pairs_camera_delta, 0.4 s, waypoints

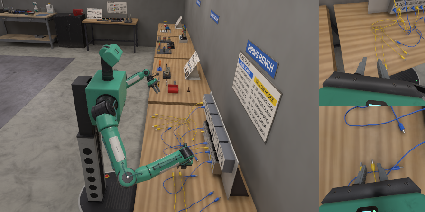R 144 405 1540, -6 58 81, 100 -1 8, 33. L -12 -135 2177, 52 84 16, -45 43 -79, 33. Base. Camera 1184, 3 -87 -50

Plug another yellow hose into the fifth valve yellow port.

R: position x=-2 y=+55 z=+24 rotation rx=-0.1 ry=+1.4 rz=+1.0 | L: position x=+0 y=+0 z=+0 | base forward=+0 left=+0 turn_left=+0.0
